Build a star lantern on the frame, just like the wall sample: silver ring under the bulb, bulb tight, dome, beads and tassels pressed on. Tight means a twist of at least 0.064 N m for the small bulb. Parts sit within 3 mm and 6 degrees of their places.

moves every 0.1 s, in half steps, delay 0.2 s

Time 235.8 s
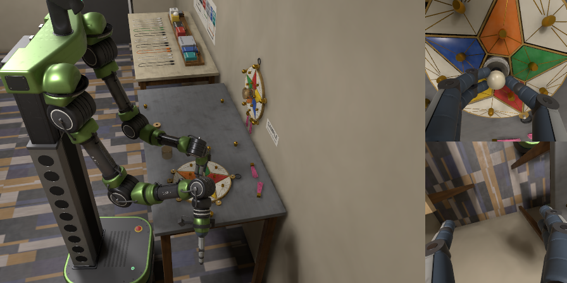C540 R500787439499600500495500600126t500425646i512574647m488574647e423764480 L498814557501600499534501594021t500522645i512484647m488484646e415763582

Lt500494498i500507498m500503498
hold
Lt500496499i500505499m500502499
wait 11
L497500502500508500500
L497500502500530500500
L497500502500556500500
L497500502500572500500
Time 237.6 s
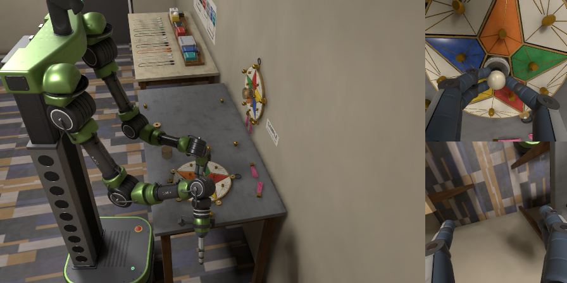C540 R501787439499600500495500600126t500425646i512574647m488574647e423764480 L498814557500600499539501592020t500521645i512484647m488484646e414764582

L497498502499576498500t500496499m500503499
L497500502499576498500t500495499i500506498
L498500501499578498500t500494498m500504499
L498498501500578500500
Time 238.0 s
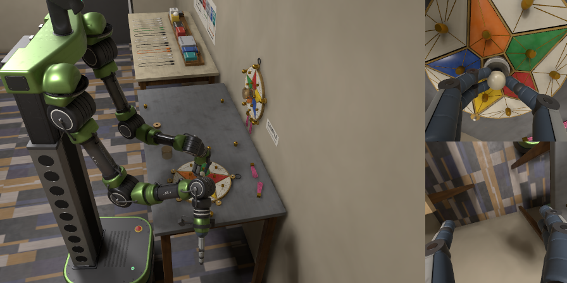C540 R500787439499600500495500600126t500425646i512574647m488574647e423764480 L498814557500600498578501562020t500521645i512484647m488484646e408766586

L499498503499578498500
L498498501499570498500
L499498503499546498500t500496499i500504499m500502499
hold
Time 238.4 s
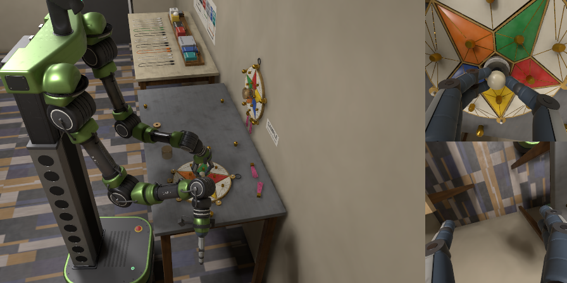C540 R501787439499600500495500600126t500425646i512574647m488574647e423764480 L498814557499600499596501527020t500521645i512484647m488485646e404768590

hold
hold
Lt500497500
Lt500499500i500502500m500501500
Lt500501500i500499500m500499500
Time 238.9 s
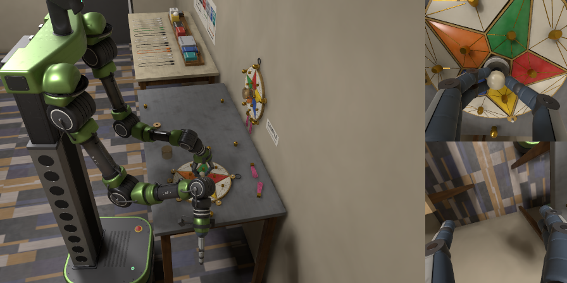C540 R500787439499600500495500600126t500425646i512574647m488574647e423764480 L498814557499600499598501518022t500522645i512483647m488483646e403769591

Lt500502500i500498500m500498500
Lt500503500i500497500m500497500
Lt500503500i500497500m500497500
Lt500501500
Lt500499500i500495500m500496500
Lt500499500
Li500497499
